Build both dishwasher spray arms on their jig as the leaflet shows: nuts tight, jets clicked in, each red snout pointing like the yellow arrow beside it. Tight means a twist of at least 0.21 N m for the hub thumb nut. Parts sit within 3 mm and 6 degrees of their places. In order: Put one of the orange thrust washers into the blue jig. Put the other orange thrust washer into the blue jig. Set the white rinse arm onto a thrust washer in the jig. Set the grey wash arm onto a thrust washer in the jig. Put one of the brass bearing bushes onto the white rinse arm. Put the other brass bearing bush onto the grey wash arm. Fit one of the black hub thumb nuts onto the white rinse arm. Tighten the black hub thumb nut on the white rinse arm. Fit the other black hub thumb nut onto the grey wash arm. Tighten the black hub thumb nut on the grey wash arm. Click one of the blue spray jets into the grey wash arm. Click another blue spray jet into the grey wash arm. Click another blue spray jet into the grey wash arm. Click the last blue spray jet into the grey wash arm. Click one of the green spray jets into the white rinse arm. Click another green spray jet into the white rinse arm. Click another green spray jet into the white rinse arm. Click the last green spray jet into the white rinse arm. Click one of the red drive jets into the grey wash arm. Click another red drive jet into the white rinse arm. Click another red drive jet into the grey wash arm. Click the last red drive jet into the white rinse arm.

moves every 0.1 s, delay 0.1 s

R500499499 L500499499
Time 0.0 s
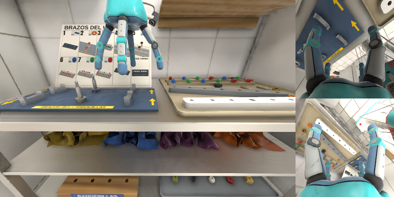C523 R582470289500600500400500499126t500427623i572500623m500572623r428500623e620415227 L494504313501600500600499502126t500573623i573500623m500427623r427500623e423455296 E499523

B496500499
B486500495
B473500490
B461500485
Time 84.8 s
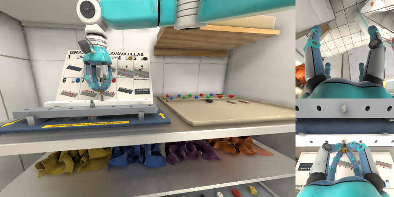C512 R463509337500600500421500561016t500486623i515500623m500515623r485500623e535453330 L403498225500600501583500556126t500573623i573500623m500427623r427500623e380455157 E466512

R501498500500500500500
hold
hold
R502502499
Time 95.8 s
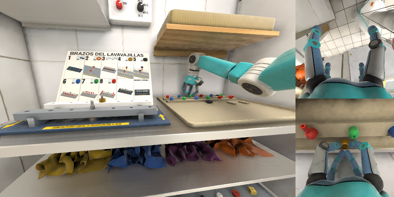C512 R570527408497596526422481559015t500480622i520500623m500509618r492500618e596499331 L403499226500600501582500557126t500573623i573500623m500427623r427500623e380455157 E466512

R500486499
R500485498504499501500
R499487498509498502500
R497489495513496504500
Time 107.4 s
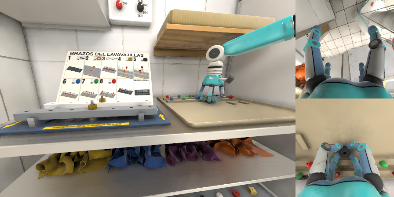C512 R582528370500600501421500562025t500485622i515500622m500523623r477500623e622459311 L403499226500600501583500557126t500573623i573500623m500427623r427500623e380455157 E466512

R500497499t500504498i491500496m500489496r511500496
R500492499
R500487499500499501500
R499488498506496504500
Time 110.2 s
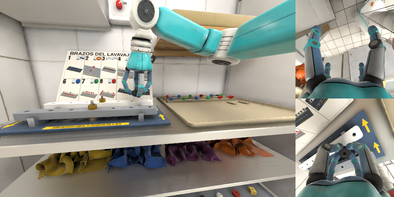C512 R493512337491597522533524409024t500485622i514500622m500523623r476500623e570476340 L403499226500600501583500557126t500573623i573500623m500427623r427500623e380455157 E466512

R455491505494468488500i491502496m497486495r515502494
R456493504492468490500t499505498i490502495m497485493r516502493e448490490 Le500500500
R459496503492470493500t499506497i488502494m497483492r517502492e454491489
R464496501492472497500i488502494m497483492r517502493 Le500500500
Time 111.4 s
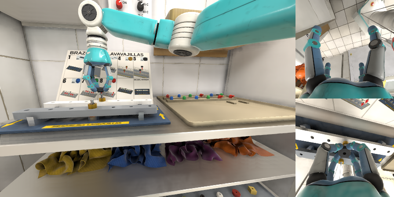C512 R463510338499600499590500457025t500485622i514500622m500523623r476500623e534470333 L403499226500600501583500557126t500573623i573500623m500427623r427500623e380455157 E466512

R502503502499500498500i494502497m496487495r514502494
R502503500i493502497m496487495r514502495
R502503498i493502497m496487495r513502495
R501503498i493502497m496487495r513502495
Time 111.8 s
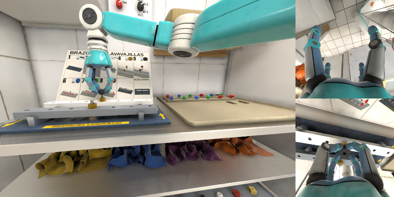C512 R463511339501600498590498457025t500485622i514500622m500523623r476500623e533470333 L403499225500600501582500557126t500573623i573500623m500427623r427500623e380455157 E466512

R501502499i493502497m496487495r514502494
R501501500i493502497m496487495r514502494
Ri493502497m496487495r514502494
Ri493502497m496487495r513502495
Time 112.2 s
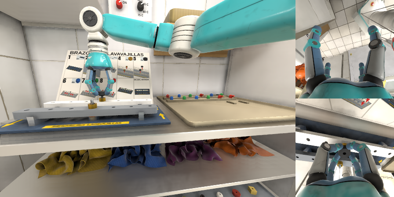C512 R463513339501600498590498457025t500485622i514500622m500523623r476500623e534471333 L403499225500600501582500557126t500573623i573500623m500427623r427500623e380455157 E466512

Ri493502497m496487495r513502495
Ri493502497m496487495r515502494
R500501499t499503499i493502496m496486494r516502493
R501503499500505499500i493502496m496486494r515502493
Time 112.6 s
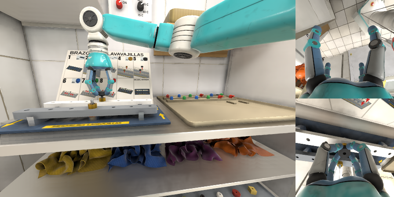C512 R463513339501600498590498457025t500485622i514500622m500523623r476500623e534471333 L403499226500600501582500557126t500573623i573500623m500427623r427500623e380455157 E466512

R502502499500525499500t499503499i493502497m496486494r516502493
R503499499500545499500t499503499i493502497m496486494r514502494
R504499499501554499500t499504499i491502496m495485494r516502494
R503499498501556499500t499505498i489502495m495483493r518502493e503499501
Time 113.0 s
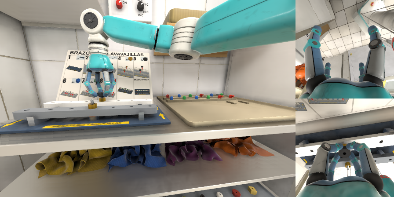C512 R464514339502600498553497415024t500485622i514500622m500523623r476500623e534472334 L403499226500600501583500557126t500573623i573500623m500427623r427500623e380455157 E466512

R503499497500555499500t499506497i487502494m495482492r519502492
R502499497500555499500t499506497i487502494m495483493r519502492
R501499496500555499500t499502499i493502497m496488495r514502495
R500499496501555499500t499503499i491503496m495487495r515503494e500498500
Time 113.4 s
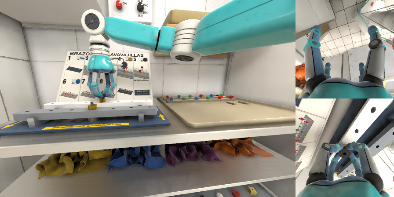C512 R465515338501600498472498404024t500485622i514500622m500523623r477500623e535474334 L403500226500600501582500557126t500573623i573500623m500427623r427500623e380455157 E466512

R499499496501555499500t499505498i489503495m495484493r517503493e500497500
R499499496500556499500t499506497i487503493m495482491r520503491e500499500
R498499496500556499500t499506497i487503493m495482492r519503492e498500499
R497499496500555499500t499506497i487503493m495484493r518503492e495500498
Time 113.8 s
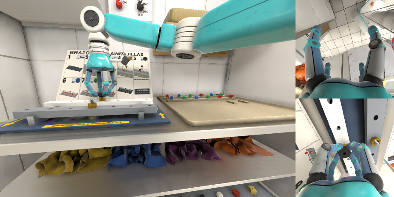C512 R465515336502600498410501456024t500485622i514500622m500523622r477500623e536472334 L403499226500600501582500557126t500573623i573500623m500427623r427500623e380455157 E466512

R496499497500555499500t499506497i487503493m495484493r518503492e496500498 Le500500500
R496499498500556499500t499506497i488503494m495484493r518503492e497499499
R496498499500555499500t499506497i488503494m495483493r519503492
R495498500500555499500t499506497i488503494m495484493r519503492
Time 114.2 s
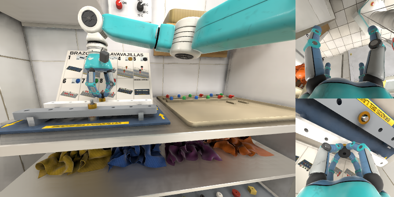C512 R464514336502600498404502527024t500485622i514500622m500522622r477500623e535471334 L403499225500600501583500556126t500573623i573500623m500427623r427500623e380454157 E466512

R495499500501556499500t499506497i488503494m495484493r519503492
R496499501501555499500i488503494m495483493r519503492
R496498502501555499500t499506497i488503494m494484493r519503492
R497498503501555500500t499506498i488503494m494484493r519503492e498497499
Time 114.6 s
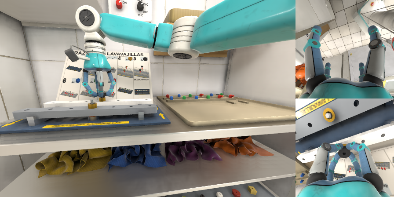C512 R463514336502600498455503589024t500485622i514500622m500522622r476500623e533472333 L403498226500600501582500557126t500573623i573500623m500427623r427500623e380455157 E466512

R497499503501556500500t499506497i489503494m494484493r519503491
R498499504500556500500t499506497i489503494m494483492r519503491
R499498504500555499500t499506497i489503494m494484493r519503491
R500498504501554499500t499505497i489503494m494484493r519503491e500497500
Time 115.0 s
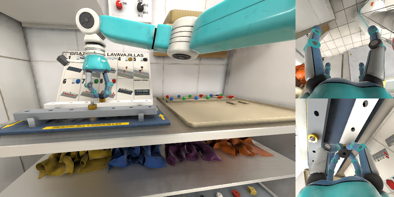C512 R462515337502600497546502589023t500486622i513500622m500522622r476500623e532472333 L403499226500600501583500557126t500573623i573500623m500427623r427500623e380455157 E466512

R501498504501555499500t499505497i489503494m494484493r519503491e501497500
R501498504501550499500t499505497i490503495m494484493r519503491e500499500
R501498502500530500500t499505497i489503494m494484493r519503491e501500500
R501498501500510500500t499505498i490503495m494484493r519503491 Le500501500
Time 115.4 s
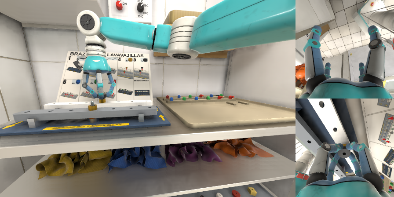C512 R462516338502600497591499542024t500486622i513500622m500522622r476500623e532473333 L403500225500600501582500557126t500573623i573500623m500427623r427500623e380455157 E466512

Rt499505498i490503495m494484493r519503491
Rt499505498i490503495m494484493r519503491
Rt499504499i493502497m497489496r514502495
Rt500501500i498501499m499496499r504501499
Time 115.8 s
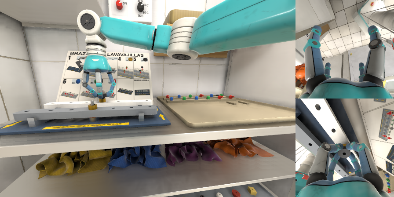C512 R462515338502600497591499541024t500485622i514500622m500523623r475500623e532473333 L403499226500600501583500557126t500573623i573500623m500427623r427500623e380455157 E466512

Rt500499500i501500500m500501500r499500500
Rt500498500i502500500m500502500r498500500
Rt500496500i503500500m500503500r497500500
Rt500494500i506500500m500504500r497500500
Rt500485500i517500500m500513500r487500499
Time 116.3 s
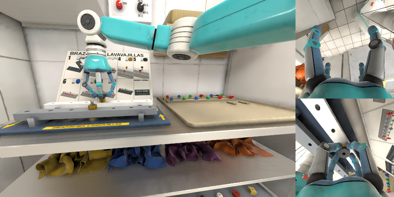C512 R462515338502600497591499541032t500481622i517500622m500526623r472500623e532473333 L403499226500600501582500557126t500573623i573500623m500427623r427500623e380455157 E466512

Rt500485501i517500501m500510501
Rm500505500r493500500
Rm500501500r501500500
R501498499t500498500e501497500
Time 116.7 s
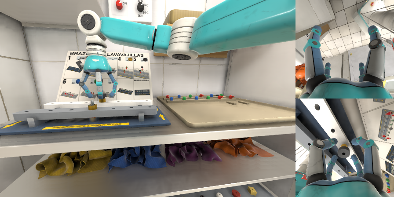C512 R462515338502600497591499541054t500467623i532500623m500534623r462500623e532473333 L403499226500600501582500557126t500573623i573500623m500427623r427500623e380455157 E466512

R504498497r503500500e505497502
R506499495500496500500i501500500
R504499496500477501500
R501497499500458501500
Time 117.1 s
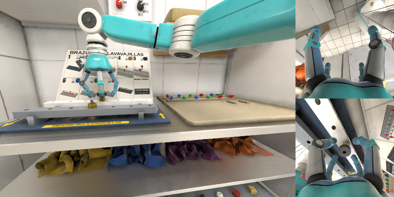C512 R463514337502600498588499547055t500466623i534500623m500534623r465500623e534471333 L403498225500600501583500556126t500573623i573500623m500427623r427500623e380455157 E466512

R500499499500450501500
R500498499499448501500
R501498499499448501500e500498500
R501498499500448501500
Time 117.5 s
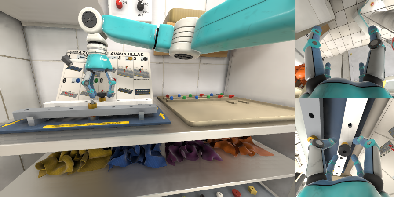C512 R464515337502600497523502597055t500466623i534500623m500534623r465500623e534472333 L403499225500600501582500557126t500573623i573500623m500427623r427500623e380455156 E466512

R500498499500448501500
R500499499499448501500
R500498500499448501500
R501498500500448501500e500498500
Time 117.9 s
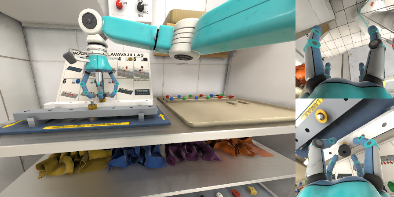C512 R463515337502600497448503585055t500466623i534500623m500534623r465500623e534473333 L403499226500600501583500557126t500573623i573500623m500427623r427500623e380455157 E466512

R501498499500448501500
R501498499500448501500
R500499499500448501500
R500498500500448501500
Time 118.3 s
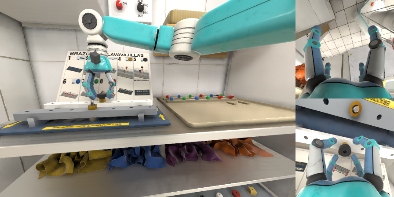C512 R464515337502600498405502532055t500466623i534500623m500534623r465500623e534473333 L403499226500600501582500557126t500573623i573500623m500427623r427500623e380455157 E466512

R500498499499448501500
R501498499499449501500e499497500
R501498499500448501500
R500497499500448501500
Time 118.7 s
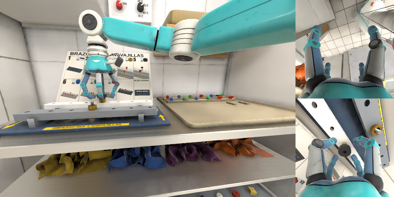C512 R463516337501600498415500447055t500466623i534500623m500534623r465500623e534473333 L403500226500600501582500557126t500573623i573500623m500427623r427500623e380455156 E466512

R500499499500448501500
R500498500500448501500
R501498500499448501500
R501498499499448501500
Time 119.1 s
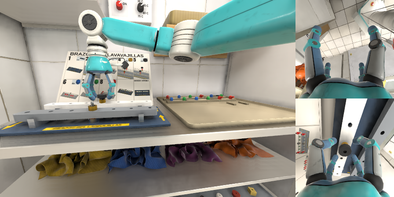C512 R463516337502600498477498403055t500466623i534500623m500534623r465500623e534474333 L403500226500600501583500556126t500573623i573500623m500427623r427500623e380455156 E466512

R500498499500449501500e501497500
R500498499500449501500
R501497499500449501500
R501498499500449501500
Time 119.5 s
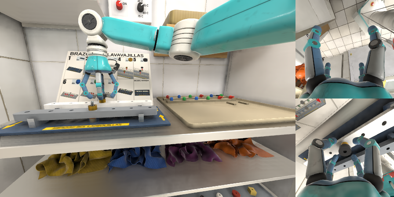C512 R463516337502600498543497410055t500466623i534500623m500534623r465500623e534473333 L403500226500600501583500556126t500573623i573500623m500427623r427500623e380455157 E466512

R501498500499448501500
R500499499499453501500
R500498499500472501500
hold
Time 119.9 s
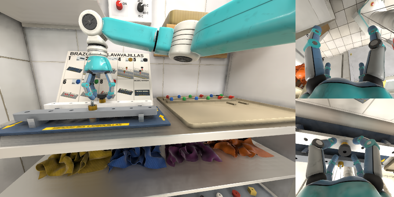C512 R463516337502600497591497459055t500466623i534500623m500534623r465500623e534474333 L403500226500600501582500557126t500573623i573500623m500427623r427500623e380455156 E466512

hold
R500498500500500500500t500505500i495500500m500495500r505500500
hold
Rt500505500i495500500m500495500r505500500
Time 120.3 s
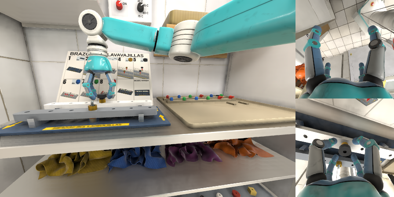C512 R463516337502600498592498462051t500468623i532500623m500532623r467500623e534474333 L403500226500600501582500557126t500573623i573500623m500427623r427500623e380455156 E466512

R501498499t500505500i495500500m500495500r505500500
Rt500505500i495500500m500495500r505500500
Rt500505500i495500500m500495500r505500500
Rt500505500i495500500m500495500r505500500
